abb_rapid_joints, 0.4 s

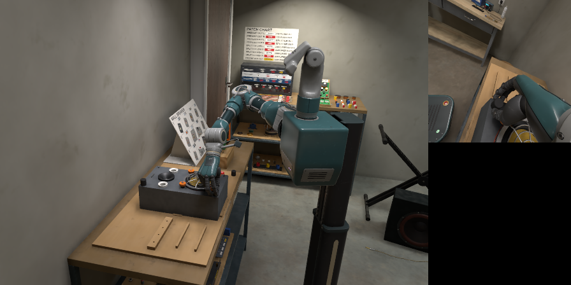R joints 102 71 -121 134 90 -36 -2, 346 -105 141, -15 8 -98, 47 88 0, 17, tips 15 28 124, 25 59 126, 6 60 125, -10 43 56, -22 42 51. Torso joints 761. Base. Camera 469 1100 836, -9 -92 -37, -100 8 2
MoveAbsJ [101.9,71.2,-121.0,134.3,90.0,-36.3,-1.5], vmax, fine, tool0;
g_MoveTo 17.2;
Set_thumb [14.7,27.6,124.4];
Set_index [24.8,59.1,125.7];
Set_middle [6.5,60.5,124.5];
Set_ring [-10.3,43.2,56.1];
Set_little [-22.1,41.8,50.8];
Set_torso [760.8];
Set_base [0.0,0.0,0.0];

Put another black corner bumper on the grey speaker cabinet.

MoveAbsJ [101.6,71.2,-121.3,134.3,89.6,-36.0,-1.5], vmax, fine, tool0;
g_MoveTo 24.6;
Set_thumb [14.5,23.5,124.4];
Set_index [24.9,64.1,125.8];
Set_middle [6.5,65.7,124.8];
Set_ring [-10.6,42.7,55.9];
Set_little [-21.5,42.0,51.2];
Set_base [0.0,0.1,0.0];
